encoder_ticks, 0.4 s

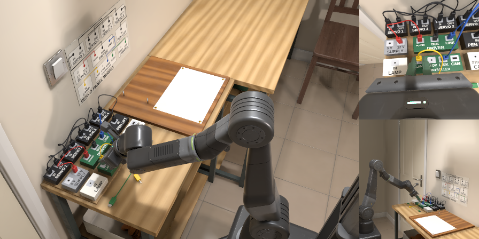R joints -13 22 98 -23 22 32, 622 38 74, 64 0 -77, 0 -100 0, 14. Torso joints 251. Base. Camera 99 615 1045, 27 -63 -72, -91 -40 1
1896,2301,3164,1785,2297,2408,14,251,0,0,2048

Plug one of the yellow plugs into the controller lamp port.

1898,2304,3167,1782,2291,2410,0,251,0,0,2048
